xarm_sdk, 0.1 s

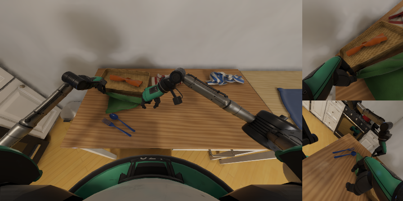R 375 6 924, -1 4 -100, -8 100 4, 22, tips 15 21 124, 15 73 126, 6 43 74, -10 40 66, -21 39 59. L 504 290 901, 4 0 -100, -100 1 -4, 0, tips 13 -40 126, 17 -52 126, 6 -45 63, -10 -42 56, -22 -41 51. Base. Head 0 52. Camera 95 0 1376, 58 0 -82, 0 -100 0
right.set_servo_cartesian([374.7, 6.4, 924.2, 177.7, -0.2, -175.4])
right.set_gripper_position(199)
right.move_thumb(15.0, 20.6, 124.4)
right.move_index(15.2, 72.7, 125.5)
right.move_middle(6.3, 43.5, 74.2)
right.move_ring(-9.7, 40.2, 66.3)
right.move_little(-21.4, 39.3, 59.5)
left.set_servo_cartesian([503.8, 290.4, 901.3, -178.0, 0.0, -90.3])
left.set_gripper_position(0)
left.move_thumb(13.2, -39.5, 125.5)
left.move_index(16.5, -51.7, 125.7)
left.move_middle(6.3, -44.8, 63.0)
left.move_ring(-10.0, -41.8, 56.5)
left.move_little(-21.7, -41.4, 51.1)
base.move(0.0, 0.0, 0.0)
head.move(-0.1, 51.9)

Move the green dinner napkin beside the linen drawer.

right.set_servo_cartesian([374.6, 6.5, 924.1, 177.8, -0.2, -175.4])
right.set_gripper_position(202)
right.move_thumb(15.3, 20.1, 124.8)
right.move_index(15.2, 72.4, 125.7)
right.move_middle(6.2, 43.4, 73.9)
right.move_little(-21.6, 39.3, 59.5)
left.set_servo_cartesian([504.1, 292.0, 906.5, -178.0, 0.0, -90.4])
left.move_thumb(17.4, -61.5, 117.1)
left.move_index(20.9, -31.1, 116.5)
left.move_middle(6.3, -44.5, 63.1)
left.move_ring(-9.9, -43.3, 55.9)
left.move_little(-21.5, -41.9, 50.6)
base.move(0.1, 0.1, 0.0)
head.move(0.0, 51.9)
